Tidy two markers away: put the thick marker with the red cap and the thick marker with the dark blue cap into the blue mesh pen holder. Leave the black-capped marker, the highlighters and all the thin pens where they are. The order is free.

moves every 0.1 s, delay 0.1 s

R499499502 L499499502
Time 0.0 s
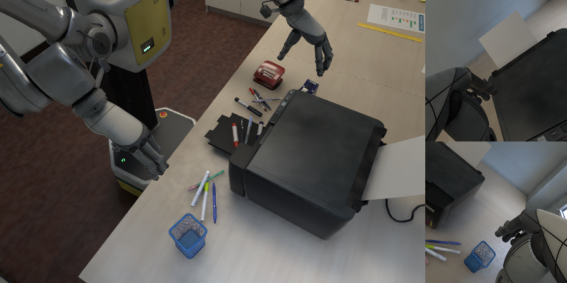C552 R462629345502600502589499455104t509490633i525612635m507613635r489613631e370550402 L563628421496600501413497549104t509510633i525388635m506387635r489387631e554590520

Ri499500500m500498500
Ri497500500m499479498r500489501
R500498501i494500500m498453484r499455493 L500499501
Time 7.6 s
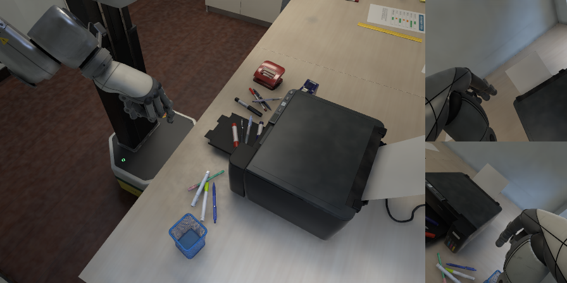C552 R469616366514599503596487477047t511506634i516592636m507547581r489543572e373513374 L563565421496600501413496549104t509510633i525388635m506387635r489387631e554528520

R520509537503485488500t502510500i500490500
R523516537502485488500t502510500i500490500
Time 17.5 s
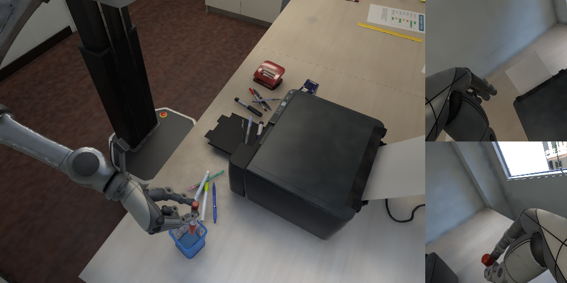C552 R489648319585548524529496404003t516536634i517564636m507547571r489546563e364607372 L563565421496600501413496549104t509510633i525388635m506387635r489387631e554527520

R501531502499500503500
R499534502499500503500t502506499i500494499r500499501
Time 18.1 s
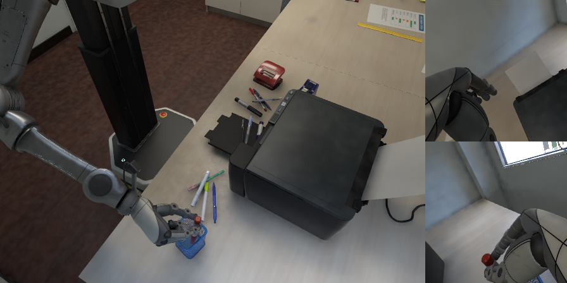C552 R489668319583551523529496404003t516537634i517564636m507547571r489545564e369620378 L563565420496600501413496549104t509510633i525388635m506387635r489387631e554527520

R498514501t502509497i501491497m500501498r500501498
R498507501t502508498i501492498m500501497r500501498
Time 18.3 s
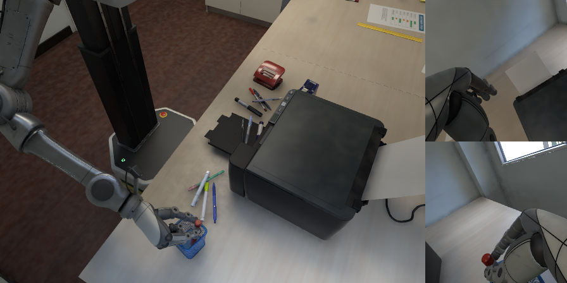C552 R489673319583551523529496404003t516537634i517564636m507548570r489546562e372625381 L563565420496600501413496549104t509510633i525388635m506387635r489387631e554527520

Rt502505499i501495499m500500499
Rt502505499m500499501r500499501
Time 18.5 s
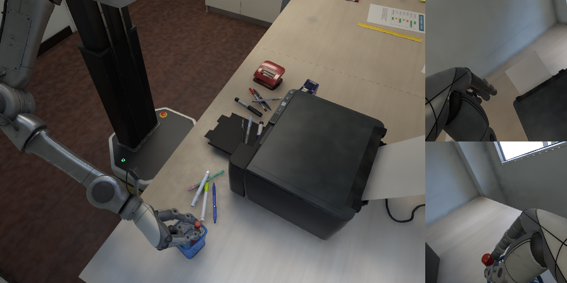C552 R488674319583551523529496404003t516537634i517564636m507549569r489546561e372625382 L563565420496600501413496549104t509510633i525388635m506387635r489387631e554527520

R499499502t502505499m499499502r500499502
Rt502505498m499500502r500499502
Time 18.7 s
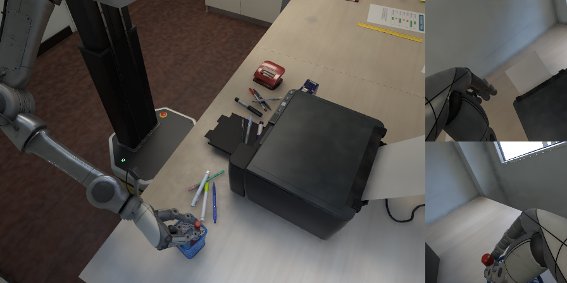C552 R488674319583551523529496404003t516537634i517565636m507548570r489545562e372625382 L563565421496600501413496549104t509510633i525388635m506387635r489387631e554527520

hold
Rt501502499i500497499
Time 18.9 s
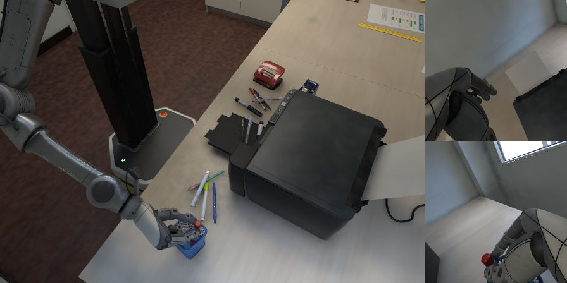C552 R488674319583551523529496404003t516537634i517565636m507548571r489545563e372625382 L563565421496600501413496549104t509510633i525388635m506387635r489387631e554527520

R499499501t500500501i499500500m501500499r500500499
R498499501i500501500
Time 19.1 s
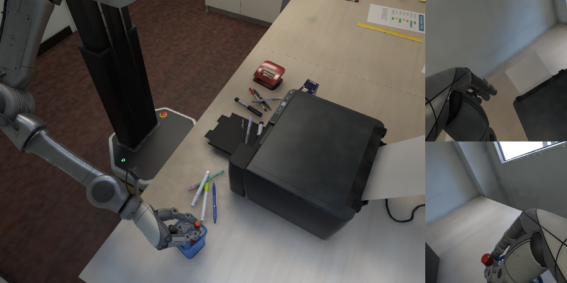C552 R488674319583551523529496404004t516536634i517565636m507548571r489545563e372625382 L563565420496600501413496549104t509510633i525388635m506387635r489387631e554527520

R498499501t500499500i500501500
R493494502i500501500
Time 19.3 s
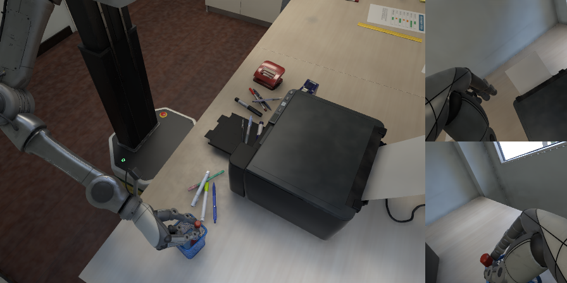C552 R488674319583551523529496404005t516536635i517566636m508548570r489545562e371625382 L563565420496600501413496549104t509510633i525388635m506387635r489387631e554527520

R485485504499500501500t500498500i500502500
R480483515498498502500t499495500i499505500m499500502r500499503
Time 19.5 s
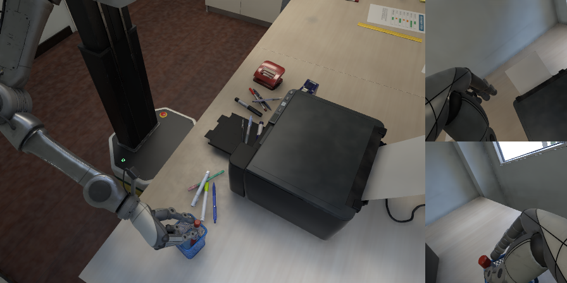C552 R485671319583552523529496404006t516535634i517566636m508548570r489545562e367623382 L563566420496600501413496549104t509510633i525388635m506387635r489387631e554527520

R478489532495495505500t499493500i499507500m499499505r500499506
R483496544492492507500t499495500m499500505r500499506
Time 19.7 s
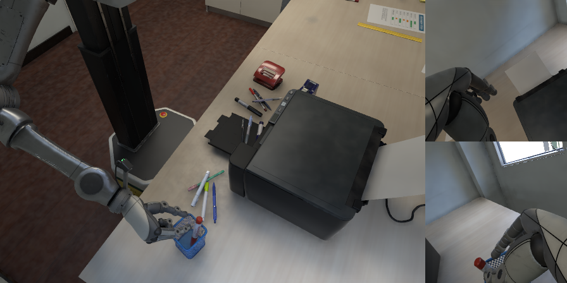C552 R480669325580555523532494405012t515531634i516570636m507547573r489544566e360619383 L563565420496600501413496549104t509510633i525388635m506387635r489387631e554527520

R493504550491490509500i500502499m500501504r500499505
R503509552490489510500m500500502
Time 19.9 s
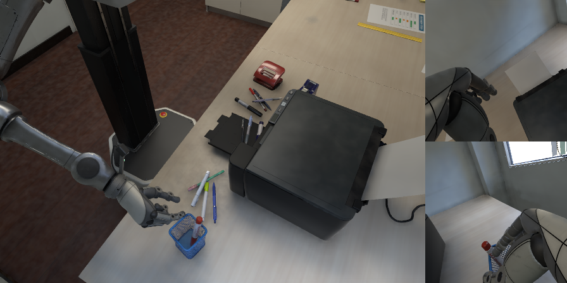C552 R478670336574562524539489409016t515528634i516573636m507548576r489543569e356617384 L563565421496600501413496549104t509510633i525388635m506387635r489387631e554527520

R510510552489489511500m500500502e501487489
R515508551489489511500m500500502r500500501e510484480
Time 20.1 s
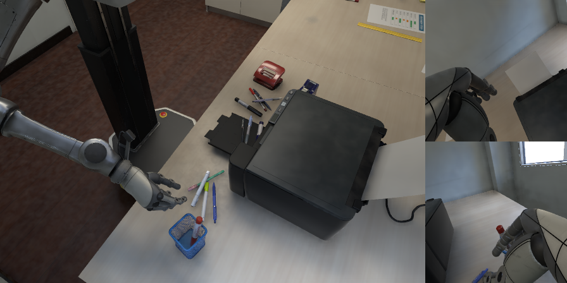C552 R479672345569568524545486412016t515528634i516572635m507548577r489543570e355616384 L563565421496600501413496549104t509510633i525388635m506387635r489387631e554527520

R518507550490489511500m500500502e518485476
R522506548490489511500m500500502e527487474
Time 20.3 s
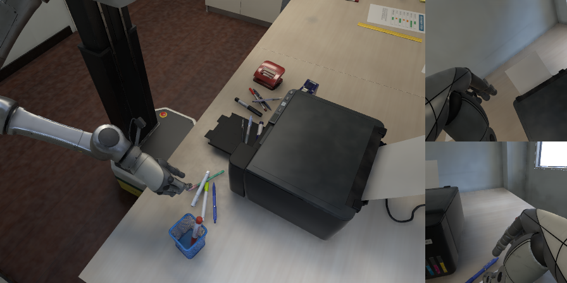C552 R484675359559577523555482418016t515528634i516573635m507548578r489543571e359611378 L563566420496600501413496549104t509510633i525388635m506387635r489387631e554528520

R525505545490489511500e536491473
R528502543489489511500m500500501e542495475
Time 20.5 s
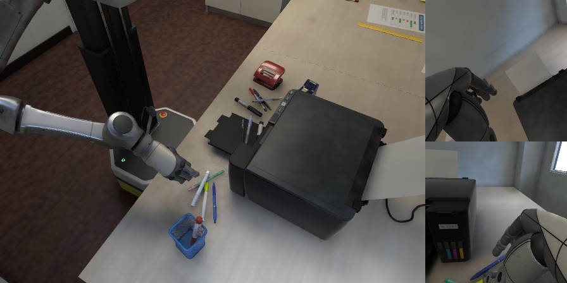C552 R489677369551584520563480425016t515528634i516573635m507548579r489543571e366610373 L563565420497600501413496549104t509510633i525388635m506387635r489387631e554527520

R529501543489489511500e546500479
R531500543490489511500
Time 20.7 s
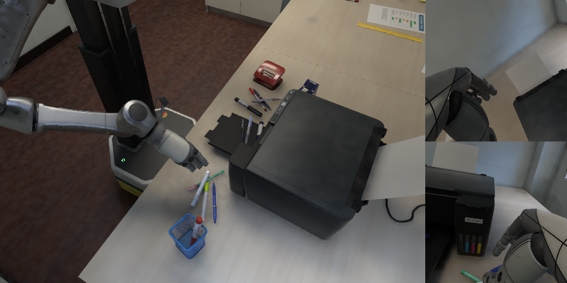C552 R495677378542589516570479432016t515528634i516573635m507547580r489543571e376610369 L563565420496600501413496549104t509510633i525388635m506387635r489387631e554527520

R533500543490489512500
R534500543489489512500
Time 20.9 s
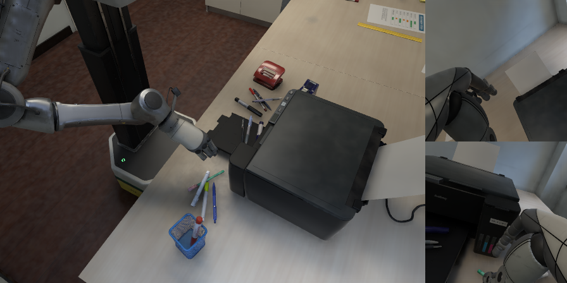C552 R502678388533593512577480439016t515528634i516573635m507547580r489543571e387613367 L563565420497600501413496549104t509510633i525388635m506387635r489387631e554527520

R535500542489489511500e562515499
R537500541490490511500e566512502
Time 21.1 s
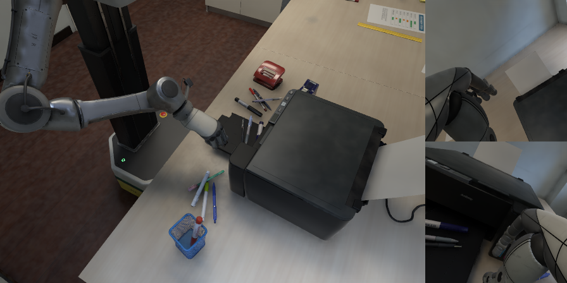C552 R510679397525597506583482448016t515528634i516573635m507547580r489543571e400617367 L563565421497600501413496549104t509510633i525388635m506387635r489387631e554527520

R538500539490490511500e568511508
R540500538489490511500e569509513
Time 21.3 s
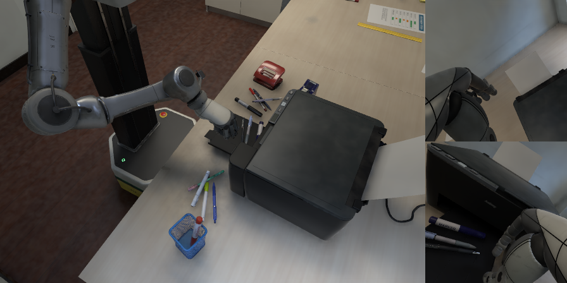C552 R516679403519598502587484453016t515528634i516573635m507547580r489543571e407618368 L563565420496600501413496549104t509510633i525388635m506387635r489387631e554527520

R542500538489489511500e571506518
R543501536489489511500e570502522
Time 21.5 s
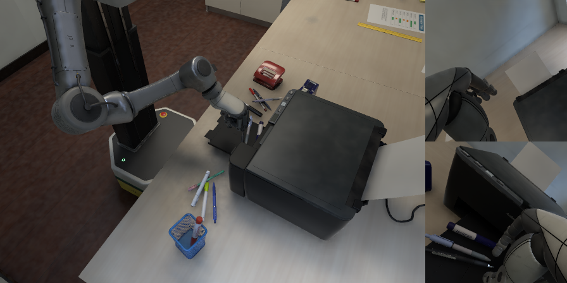C552 R527680414508599493593489464016t515528634i516573635m507547580r489543571e430621373 L563565420496600501413496549104t509510633i525388635m506387635r489387631e554527520

R543503534490490511500e567499526
R538505528491492509500e557497526
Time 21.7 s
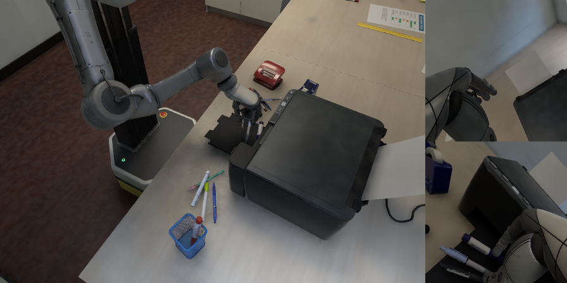C552 R537681421501599485596495472016t515528634i516573635m507547580r489543571e445621379 L563565421496600501413496549104t509510633i525388635m506387635r489387631e554527520

R530509519492493507500
R518508510495495505500
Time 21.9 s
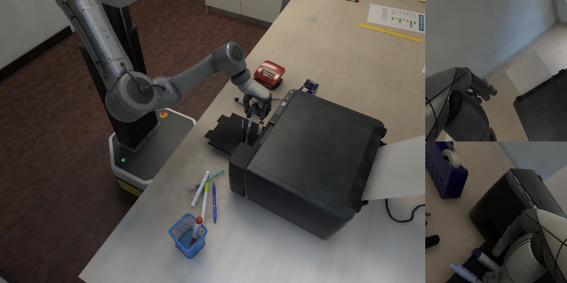C552 R544684425496598478597499477016t515528634i516573635m507547580r489543571e454621384 L564566421496600501413496549104t509510633i525388635m506387635r489387631e554527520

R507503504
R500500501
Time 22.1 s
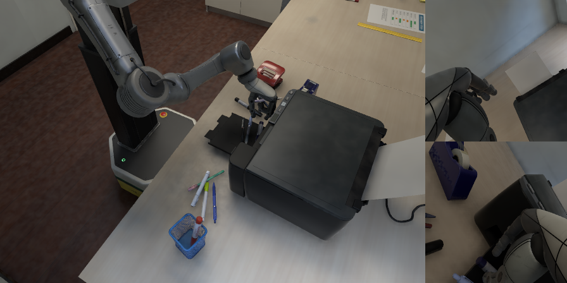C552 R546685426494597476598501479016t515528634i516573635m507547580r489543571e457620386 L563565421496600501413496549104t509510633i525388635m506387635r489387631e554527520

hold
hold
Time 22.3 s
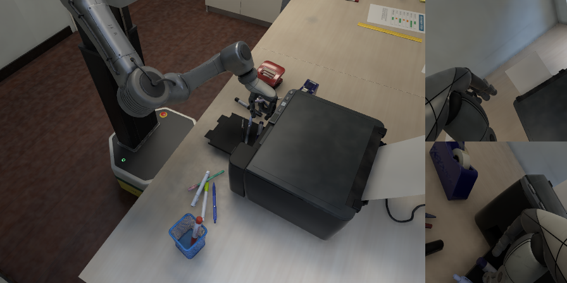C552 R546685426494597477598501479016t515528634i516573635m507547580r489543571e457620386 L563565421496600501413496549104t509510633i525388635m506387635r489387631e554527520

hold
hold
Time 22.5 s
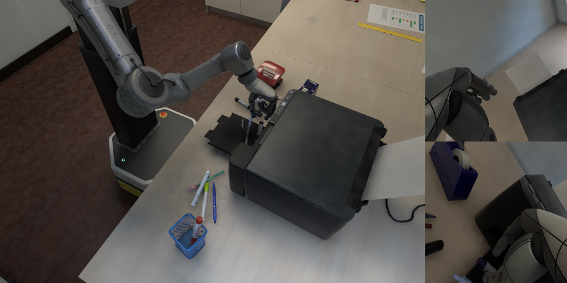C552 R545685426495597477598500479016t515528634i516573635m507547580r489543571e457620386 L563565421496600501413496549104t509510633i525388635m506387635r489387631e554527520

R499500500
hold
